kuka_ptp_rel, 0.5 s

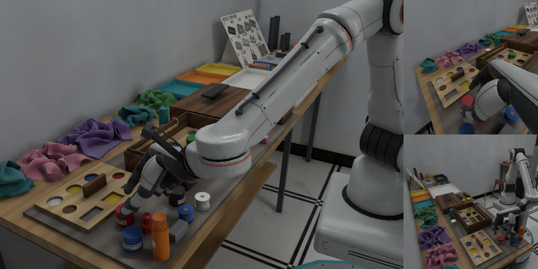R joints -57 18 107 -82 70 148, 560 400 75, 56 32 -77, 50 -87 0, 31, tips 21 30 177, 22 103 178, 9 61 105, -14 57 93, -30 55 84. Torso joints 355. Camera 150 904 536, 38 -81 -44, -90 -43 1

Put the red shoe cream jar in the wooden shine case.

PTP_REL {A1 0.25, A2 0.08, A3 1.95, A4 -1.65, A5 -2.49, A6 3.05}
GRIP(30.9)
